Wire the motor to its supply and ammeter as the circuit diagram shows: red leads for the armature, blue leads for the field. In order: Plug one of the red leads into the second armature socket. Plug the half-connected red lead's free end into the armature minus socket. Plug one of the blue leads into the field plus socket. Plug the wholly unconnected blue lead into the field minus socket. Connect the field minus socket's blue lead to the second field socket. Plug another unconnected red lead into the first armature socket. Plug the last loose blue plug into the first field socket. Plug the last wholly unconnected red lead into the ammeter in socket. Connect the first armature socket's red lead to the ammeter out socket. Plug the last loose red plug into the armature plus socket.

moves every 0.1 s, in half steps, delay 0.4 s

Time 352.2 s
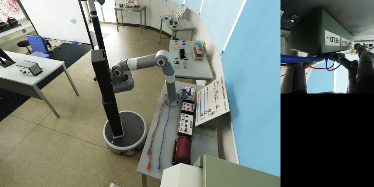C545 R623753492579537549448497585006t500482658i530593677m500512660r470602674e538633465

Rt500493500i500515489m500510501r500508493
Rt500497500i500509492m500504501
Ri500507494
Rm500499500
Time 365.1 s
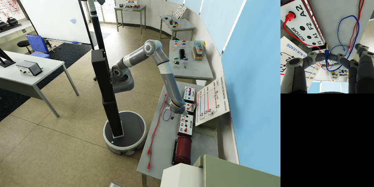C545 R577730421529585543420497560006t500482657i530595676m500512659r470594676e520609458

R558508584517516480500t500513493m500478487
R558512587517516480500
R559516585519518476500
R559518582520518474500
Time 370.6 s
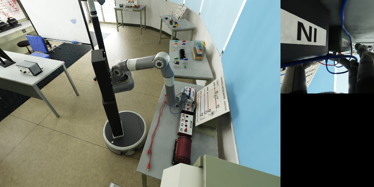C545 R619753480579538549447500585006t500483657i530594676m500512660r470595676e536634459

Rt500503498i500507497m500494496r500507496
Rt500497500i500517491m500503498r500517491
R502502501t500493501i500523487m500509499r500524486
Rt500492501i500520487m500510500
R500500500t500494500i500515489m500508501r500514490
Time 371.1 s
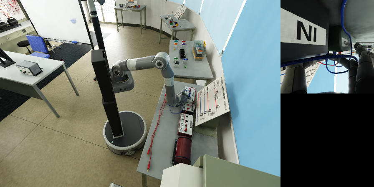C545 R619753480579537549447500585007t500482658i530593677m500513660r470592677e536634458

Rt500497500i500510492r500510492
Rm500501500
R498500499
R492498494
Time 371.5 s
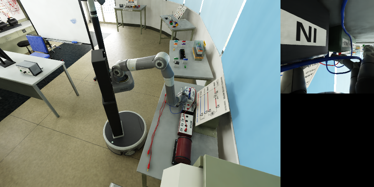C545 R619753480579537549447500585022t500476658i530617663m500521660r470616664e536634459

R484496487
R478490482
R475488478499500502500
R484492487
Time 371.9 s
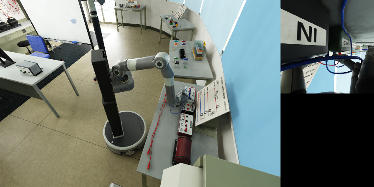C545 R619753480579537549447500585026t500474658i530624658m500523660r470624657e536634458

hold
hold
R500500500
R497496496497500501500t500497500m500503500
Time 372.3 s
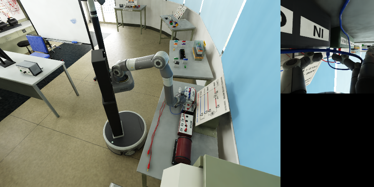C545 R614751476579538548448500585026t500474658i530624658m500523660r470624657e534631457

R490488484489500508500
R484478474481500515500
R484470467473502517500t500499500
R485464463468502517500
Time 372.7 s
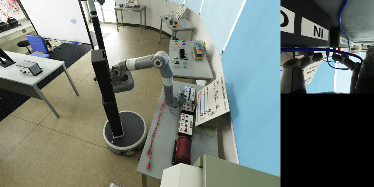C545 R614751476578538549447500585026t500474658i530624658m500523660r470624657e533631456

R486460457468500515500
R485456451466498514500
R482452443465498511500
R481450445466498509500
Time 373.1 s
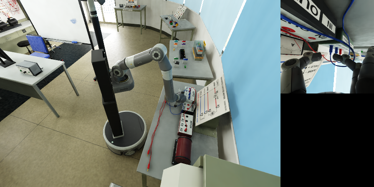C545 R611746470574553541447508585031t500472658i530624658m500526660r470624657e530620463

R474458459477496513500
R465470480489492517500
R456488511495490522500
R448504543497490528500
